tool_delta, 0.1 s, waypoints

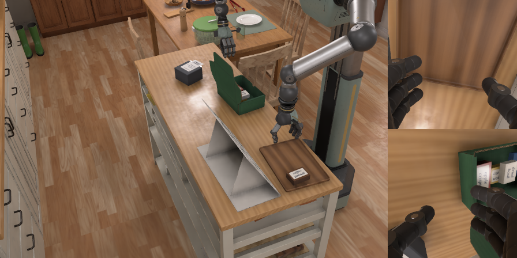R 101 1090 1984, 8 92 -37, 36 -38 -85, 44, tips 0 -31 145, 23 30 147, 0 30 147, -23 30 147. L 311 1158 1349, 1 100 1, -91 1 -41, 73, tips 0 46 145, 23 -45 146, 0 -45 147, -23 -45 146. Base. Camera 1259, -4 63 78, 100 7 0

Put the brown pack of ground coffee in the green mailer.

R500500500501500500501t500500500i500500500r500500500 L588520504499500498502t500501500i500500500m500499500r500500500 B500500500
